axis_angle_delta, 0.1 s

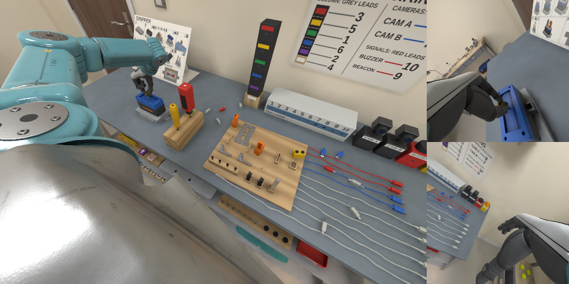R 369 -449 405, 0 0 -100, 100 0 0, 96, tips 15 -12 123, 21 106 124, 4 106 125. L 330 710 125, -2 3 -100, 47 -88 -4, 2, tips 16 -34 124, 16 -58 126, 6 -45 62. Base. Head 45 52. Camera 98 53 570, 43 43 -79, 71 -71 0

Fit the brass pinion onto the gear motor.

left position: 0.0 0.0 -0.3; rotation: -0.51 0.51 -0.69 0.7; gripper: 0.0; thumb: 0.2 -1.1 -0.3; index: 0.2 1.0 -0.3; middle: 0.0 0.0 0.0
